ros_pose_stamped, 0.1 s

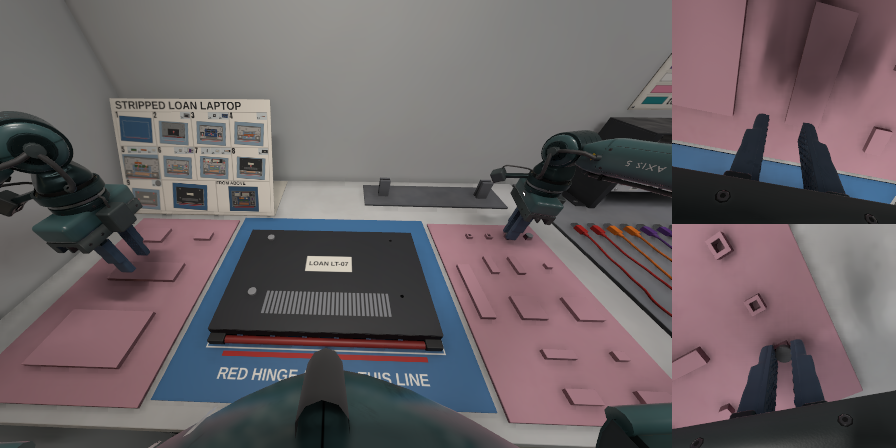R 496 -449 25, 0 1 -100, 94 -33 0, 14. L 392 351 90, 0 0 -100, 100 -7 0, 28. Base. Head -2 41. Camera 113 -3 401, 75 -3 -66, -4 -100 0
right_pose: {position: {x: 0.4960, y: -0.4488, z: 0.0249}, orientation: {x: -0.815, y: -0.579, z: -0.001, w: 0.003}}
right_gripper: {position: 0.0142}
left_pose: {position: {x: 0.3916, y: 0.3508, z: 0.0901}, orientation: {x: 0.733, y: 0.680, z: -0.002, w: 0.000}}
left_gripper: {position: 0.0283}
base: {forward: 0.0000, left: 0.0000, turn_left: 0.000}
head: {pan: -0.041, tilt: 0.719}

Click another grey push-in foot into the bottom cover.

right_pose: {position: {x: 0.4962, y: -0.4478, z: 0.0325}, orientation: {x: -0.815, y: -0.579, z: -0.001, w: 0.002}}
right_gripper: {position: 0.0004}
